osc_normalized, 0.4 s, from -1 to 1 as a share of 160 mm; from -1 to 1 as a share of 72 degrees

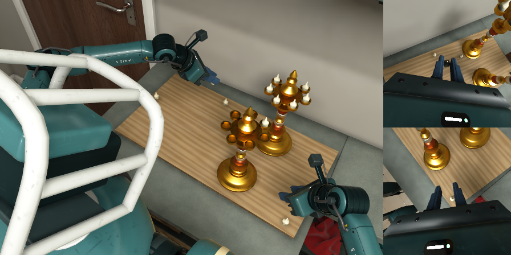R 436 -257 142, 29 51 -81, 87 -50 0, 28. L 642 89 207, 55 -44 -71, -63 -78 0, 16. Base. Camera -52 -268 927, 53 33 -78, 53 -85 0

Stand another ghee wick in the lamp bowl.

[-0.066, -0.116, -0.323, -0.034, 0.020, 0.003, 0.40, -0.272, -0.470, 0.267, 0.003, -0.004, -0.216, 0.87, 0.000, 0.000, 0.000]
